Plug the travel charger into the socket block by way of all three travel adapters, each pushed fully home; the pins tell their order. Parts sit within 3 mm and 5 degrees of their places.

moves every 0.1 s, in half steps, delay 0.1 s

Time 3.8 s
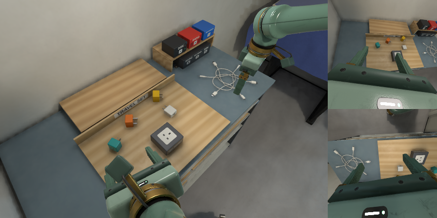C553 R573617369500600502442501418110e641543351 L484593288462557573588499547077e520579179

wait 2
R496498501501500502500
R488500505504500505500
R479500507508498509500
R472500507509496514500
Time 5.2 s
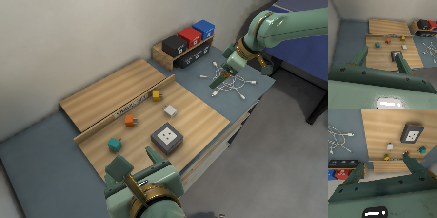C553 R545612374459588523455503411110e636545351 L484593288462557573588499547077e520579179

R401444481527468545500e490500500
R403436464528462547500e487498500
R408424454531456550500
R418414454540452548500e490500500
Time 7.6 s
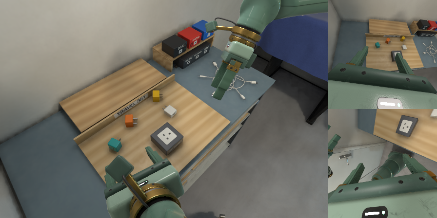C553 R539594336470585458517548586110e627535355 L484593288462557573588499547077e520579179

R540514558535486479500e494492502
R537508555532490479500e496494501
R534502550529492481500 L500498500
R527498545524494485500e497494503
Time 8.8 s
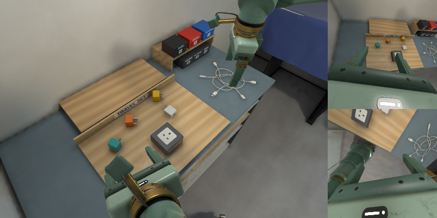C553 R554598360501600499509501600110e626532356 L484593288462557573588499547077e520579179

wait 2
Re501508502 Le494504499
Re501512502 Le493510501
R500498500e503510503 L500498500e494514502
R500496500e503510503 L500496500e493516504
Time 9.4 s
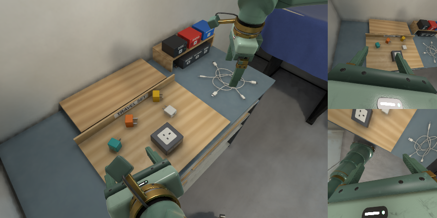C553 R554598360501600499509501600110e626534356 L484593288462557572588499547077e519581179

Re503512503 Le493520504
Re503514503 Le492522506
Re501516504 Le492526506
Re501516504 Le491528508
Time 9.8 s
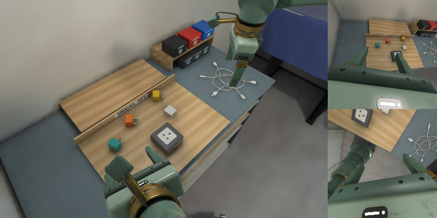C553 R554597360501600499509501600110e626536356 L484593288462557573588499547077e518584180

Re501518504 Le489530509
Re501520504 L500496500e489532512
Re501522504 Le487534513
Re501522504 Le486532514
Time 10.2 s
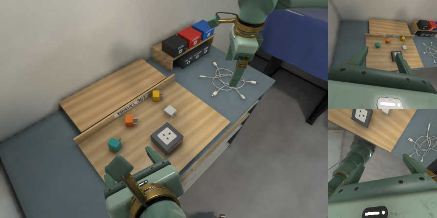C553 R554597360501600499509501600110e626541358 L484593288462557573588499547077e515592183

Re499522506 Le486532514
Re498520504 Le487532516
Re498522504 Le486532517
Re498522504 Le486532517
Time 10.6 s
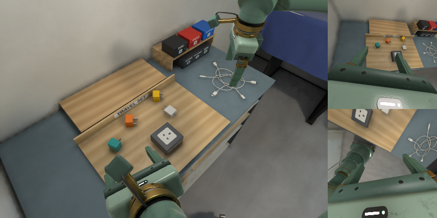C553 R554597360501600499509501600110e626546359 L484593288462557573588499547077e512600186

Re498522504 Le485530520
Re498520504 Le485530520
Re498520504 Le485530520
Re497522503 Le484528521
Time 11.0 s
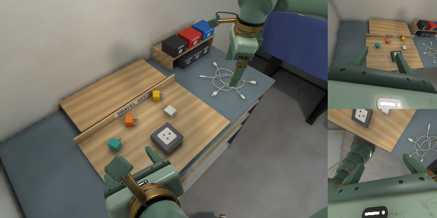C553 R554597360501600499509501600110e626551359 L484593288462557573588499547077e508606191

Re497522503 Le484526521
Re497520503 Le484526521
Re495520504 Le485526523
Re495520504 Le484524521
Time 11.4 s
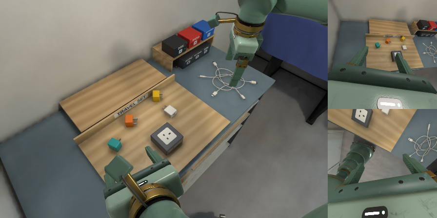C553 R554597360501600499509501600110e625554360 L484593288462557573588499547077e506610194

Re495518504 L500500500e482522522
Re495520504 Le482522522
Re495520504 Le482522522
Re495516504 Le484518521
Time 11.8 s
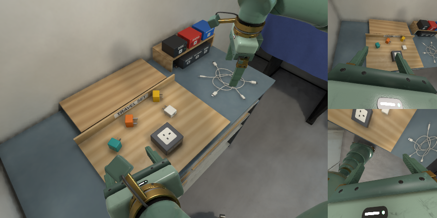C553 R554597360501600499509501600110e624560361 L484593288462557573588499547077e501617201

Re497514503 L502500499e487514516
Re498510501 Le490510510
R502502499e498508501 Le491508508
L500500500
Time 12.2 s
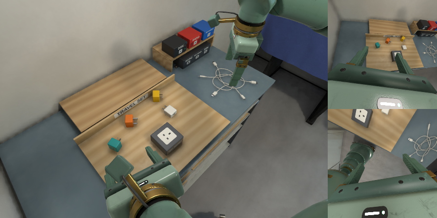C553 R554597360501600499509501600110e624562361 L484593288462557573588499547077e499618203

Re498504501 L500502500e495504504
hold
hold
hold
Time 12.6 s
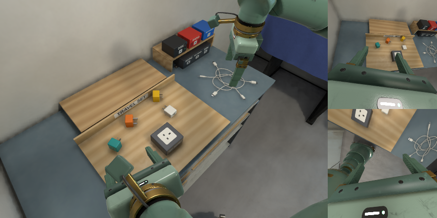C553 R554598360501600498509501600110e623563361 L484593288462557573588499547077e498619204

hold
hold
R500508500e500504500 L500508500e492502494
R500520500e501512502 L500518500e483506488
R499530498e501524504 L499530498e479516487
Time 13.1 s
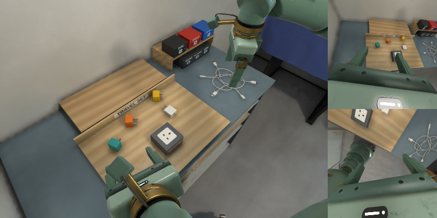C553 R554600360501600499509501600110e624564361 L484595288462557572588499547077e496620203

R500538500e501534504 L500540500e479524487
R500548500e501540504 L500548500e480530485
R500550500e499540506 L500548500e481532487
R500546500e499540506 L500548500e484534490
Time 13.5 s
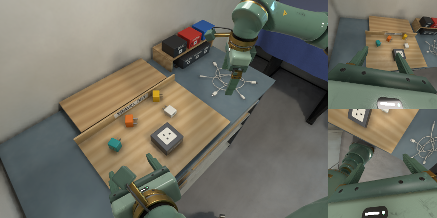C553 R554610360501600499509501600110e624572363 L484606288462557572588499547077e492626200

R500542500e499540506 L499544498e484534493
R500540500e498540507 L500540500e482532497
R502540499e498542507 L500540500e483532498
R502538499e498540507 L500538500e484532500
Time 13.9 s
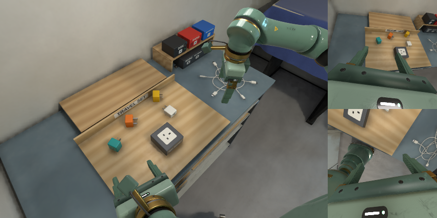C553 R554620360501600499509501600110e624582364 L484615288462557572588499547077e488634199

R500538500e498540507 L502538499e484532500
R500542500e498542507 L502542499e483532498
R500542500e498542507 L500542500e482530500
R502540499e496542508 L500542500499500498500e480532501
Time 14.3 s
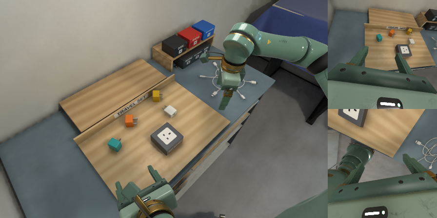C553 R554629360501600499509501600110e624591366 L484625288462557572588499547077e484641198

R502540499e496542508 L502540499e480530501
R502540499e496542508 L502538499e480530501
R502540499e496542508 L502538499e480530498
R502536499e496540508 L502536499e480526498
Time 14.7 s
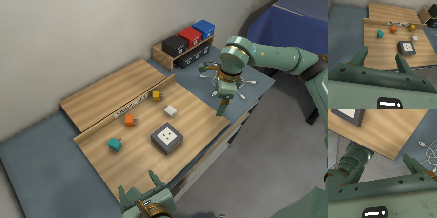C553 R554638360501600499509501600110e624600367 L484634288462558572588499547077e480648199

R502534499e496538508 L502534499e477522498
R502532499e496538508 L502534499e476518499
R502524499e496534508 L502524499501500502500e473512502
R502514499e497524505 L502512499e474500500
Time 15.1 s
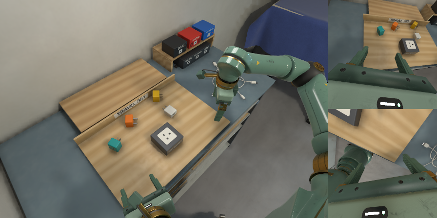C553 R554645360501600499509501600110e623608369 L484641288462557572588499547077e475652199

R502504499
hold
hold
hold
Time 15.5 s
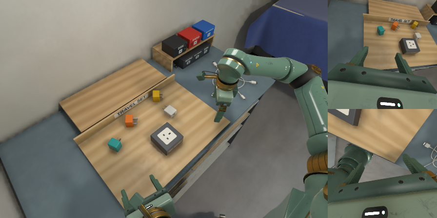C553 R554645360501600499509501600110e623610369 L484641288462557573588499547077e473651199

hold
R502500499 L502500499
Le510522510
Le523542522
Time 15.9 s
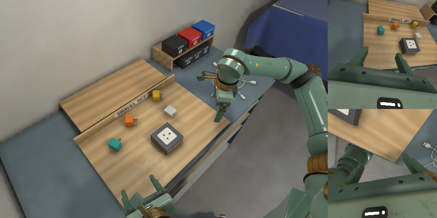C553 R554645360501600499509501600110e623610369 L484641288462557572588499547077e473651199

Le529548525
hold
Le509514508
hold
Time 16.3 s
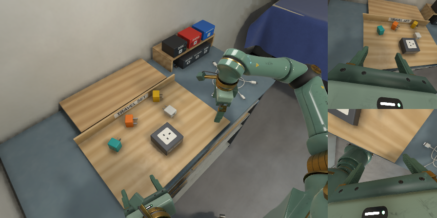C553 R554645360501600499509501600110e623610369 L484641288462557573588499547077e478659203

hold
hold
hold
B502499500
B506499499
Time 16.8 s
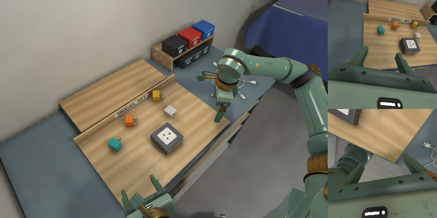C553 R554645360501600499509501600110e623610370 L484641288462557573588499547077e478659204

B509498499
B512498498
B515497498
B518496498
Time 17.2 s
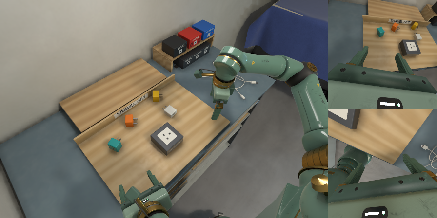C553 R551645364501600499510501600110e620610373 L481641292462557573588499547077e474659208

B520496498
B522496497
B523495497
B523495497
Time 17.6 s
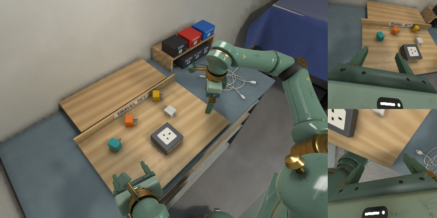C553 R547645371501600499510501599110e616610378 L475641299463557573589499546077e470659214

B524495497
B525495496
B524495497
B523495497
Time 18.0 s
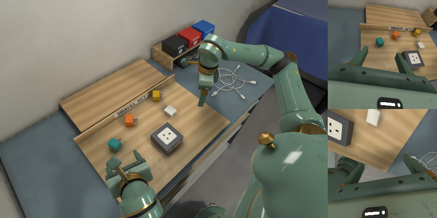C553 R541645379501600498511501599110e611610386 L469641309463557573589499545077e462659223

B522496497
B519496497
B517496498
B515497498
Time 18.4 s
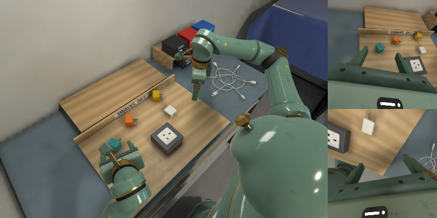C553 R535645387501600498512501599110e604610395 L463641318464557574589499545077e455659233

B512498498
B509498499
B506499500
R501498499
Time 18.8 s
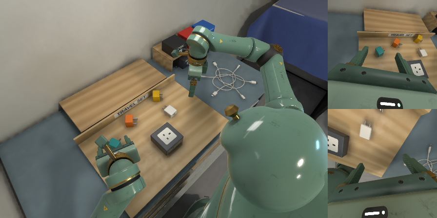C553 R533645391501600498512501599110e602610398 L460641321464557574590499544077e452659237

hold
hold
hold
hold
hold
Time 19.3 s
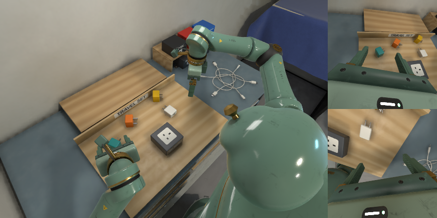C553 R533645391501600498512501599110e602610398 L460641321464557574590499544077e452659237

hold
R472504487500498497460
R442510477500494494460
R429512475500494494460
R431512476500494494487
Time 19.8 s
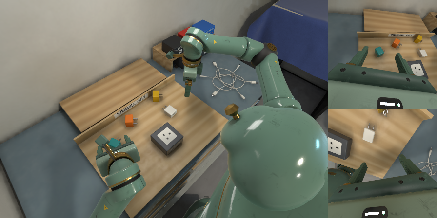C553 R527646388503600498510501599077e595609398 L460641321464557574590499544077e452659237

R435510475500494494500
R431510473500492494500
R428512473500492494500
R429512475499494496500
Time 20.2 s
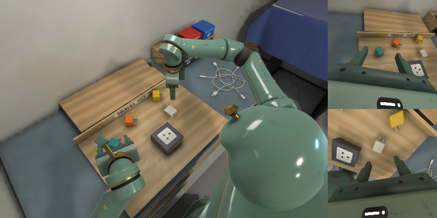C553 R509649382509600499505501600064e572608396 L460641321464557574590499544077e452659237

R432512475499494496500
R435512475502494496500
R432512475502494496500
R431510476500492497500
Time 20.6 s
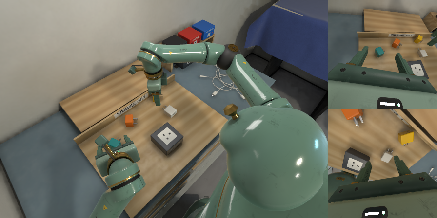C553 R495652377514599499500501600064e555607389 L460641321464557574590499544077e452659237

R431510476499492496500
R433512476500494494500
R439518477502494496500
R445526480
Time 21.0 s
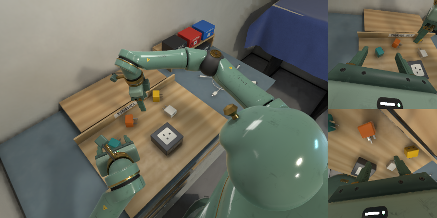C553 R481655372519598499496502600064e543606381 L460641321464557574590499544077e452659237

R446530481501496499500
R444528482501496499500
R444528483500496497500
R450528483500496497500
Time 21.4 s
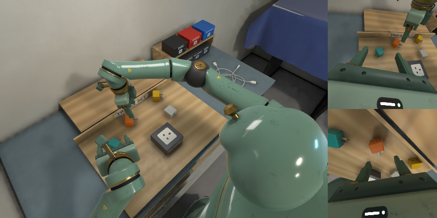C553 R469661368521598500493501600064e530609368 L460641321464557574590499544077e452659237

R471516488
R489504496
hold
hold
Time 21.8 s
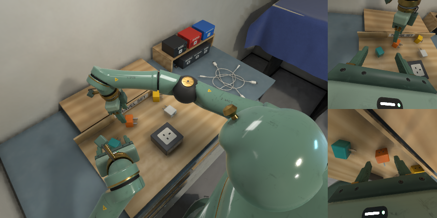C553 R462665365523597500491502600064e521612355 L460641321464557574590499544077e452659237

R504516499
R508534501
R510540502500500503500
R510538499
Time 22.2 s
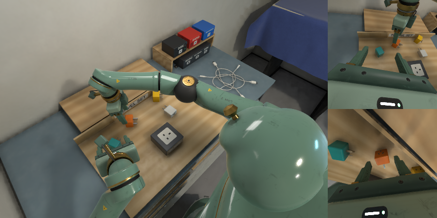C553 R463670365522598501491501600064e524615359 L460641321464557574590499544077e452659237

R510538499
R510538499
R508532501
R506526500
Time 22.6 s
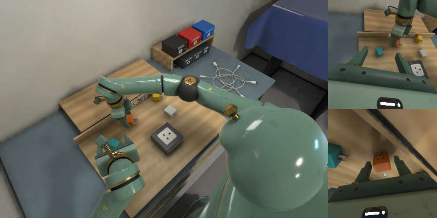C553 R465677365521598501491501600064e525619362 L460641321464557574590499544077e452659237

R504514499
hold
hold
R500498500
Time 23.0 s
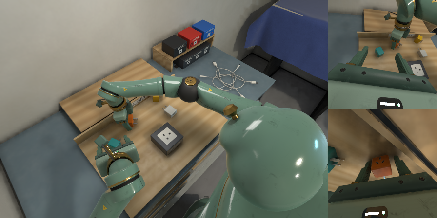C553 R465681365521598501491501600064e526621364 L460641321464557574590499544077e452659237

hold
R500498500500502500460
R501498499500502500460
R501498499500500500460
R500498500500500500490
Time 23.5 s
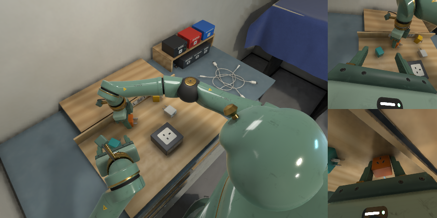C553 R465681365521598500492501600043e526621363 L460641321464557574590499544077e452659237

R500498500500500500490
R501498499500500500490
hold
hold
hold
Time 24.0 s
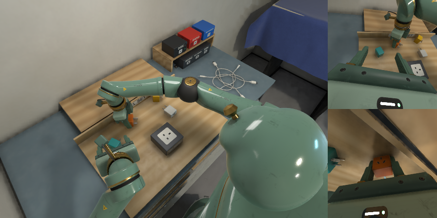C553 R465681365521598500492502600043e526621363 L460641321464557574590499544077e452659237

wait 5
R503490500
R504482499e504498507
R504476499
R504476499500498503500
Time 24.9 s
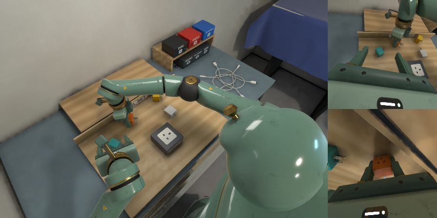C553 R466678365521598500492502600043e526620364 L460641321464557574590499544077e452659237

R504472496497496508500
R504470496494494514500
R506468495492494518500
R507468493490494519500
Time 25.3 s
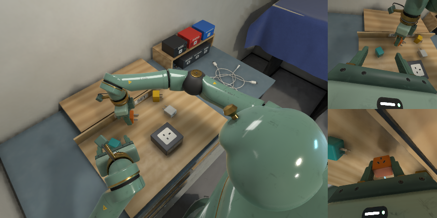C553 R466672365514599498488503599043e530618370 L460641321464557574590499544077e451659237

R509468492489492521500
R510466491490492522500
R512466489489492523500
R515466490489490523500
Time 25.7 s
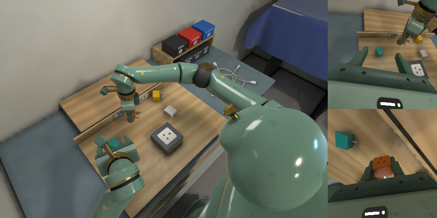C553 R469664363495599490480509598043e542619381 L460641321464557574590499544077e451659237

R518466487487490525500
R521464484486490526500
R524468484487490528500
R525468483487490528500
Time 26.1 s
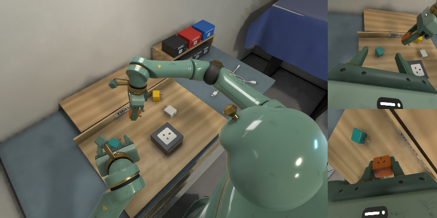C553 R473657360476595480471512595043e554624389 L460641321464557574590499544077e451659237

R528470480487488528500
R530474479487488528500
R532476479486490529500e556546515
R532476479486490529500
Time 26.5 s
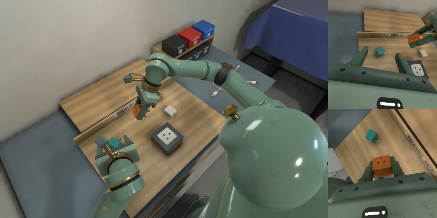C553 R479651356459585469460514591043e566632393 L460641321464557574590499544077e451659237

R534480478486488529500
R537482478487488528500
R537486478488488529500
R537490478488490529500
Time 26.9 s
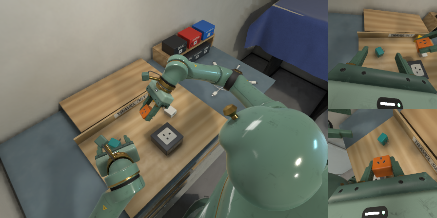C553 R486648352446573459451513586043e576638395 L460641321464557574590499544077e451659237

R537494478487490528500
R534496478486488526500
R534500478487488528500
R532504479489490526500
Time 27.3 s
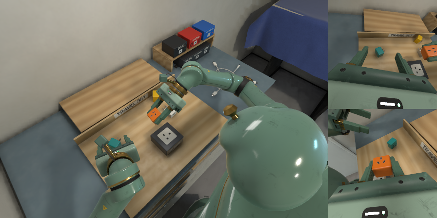C553 R495647347435554446441508580043e594649392 L460641321464557574590499544077e451659237

R530508479489490523500
R527512482489490523500
R524516484489492523500
R522518486490492522500
